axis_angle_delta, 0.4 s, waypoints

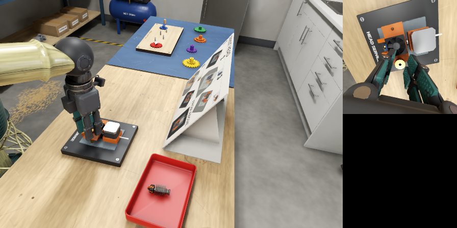R 643 92 87, -1 0 -100, 96 -30 -1, 28. Camera 1025 -255 573, -26 71 -65, 91 41 8

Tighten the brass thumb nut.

position: 0.0 0.0 0.1; rotation: 0.10 0.03 -0.99 0.1; gripper: 0.0
